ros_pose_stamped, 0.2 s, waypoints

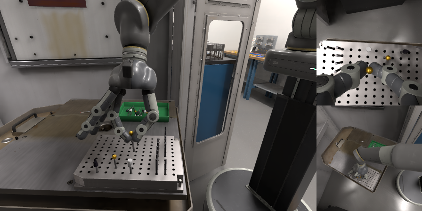R 731 23 130, 20 36 -91, 90 -43 3, 0, tips 0 -14 175, 30 108 170, 0 9 178, -30 106 171. Base. Camera 806 362 359, -36 -84 -41, -92 40 0
pose: {position: {x: 0.7314, y: 0.0232, z: 0.1300}, orientation: {x: -0.825, y: -0.524, z: -0.184, w: 0.101}}
gripper: {position: 0.0000}
thumb: {thumb_x: 0.0000, thumb_y: -0.0135, thumb_z: 0.1753}
index: {index_x: 0.0303, index_y: 0.1076, index_z: 0.1705}
middle: {middle_x: 0.0000, middle_y: 0.0089, middle_z: 0.1779}
ring: {ring_x: -0.0303, ring_y: 0.1060, ring_z: 0.1707}
base: {forward: 0.0000, left: 0.0000, turn_left: 0.000}

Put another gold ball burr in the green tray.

pose: {position: {x: 0.7166, y: -0.0069, z: 0.1316}, orientation: {x: -0.835, y: -0.526, z: -0.151, w: 0.064}}
thumb: {thumb_x: 0.0000, thumb_y: -0.0057, thumb_z: 0.1723}
index: {index_x: 0.0303, index_y: 0.1061, index_z: 0.1712}
middle: {middle_x: 0.0000, middle_y: -0.0054, middle_z: 0.1715}
ring: {ring_x: -0.0303, ring_y: 0.0989, ring_z: 0.1752}
base: {forward: 0.0001, left: 0.0000, turn_left: 0.000}
